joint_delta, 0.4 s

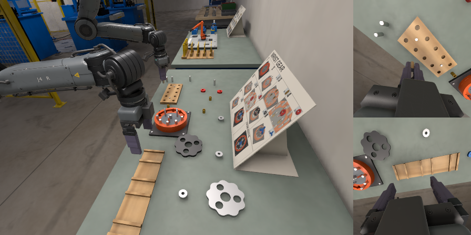R joints -24 13 -15 123 44 -98 -24, 270 -256 157, 0 0 -100, 0 -100 0, 94. L joints -36 -5 24 117 -53 -78 64, 185 309 89, 0 0 -100, 55 -83 0, 11. Torso joints 680. Base. Camera 465 -614 506, -19 78 -59, 98 18 -7

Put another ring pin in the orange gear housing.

R500500501500500500499500 L497638234512685474615489 B500500500
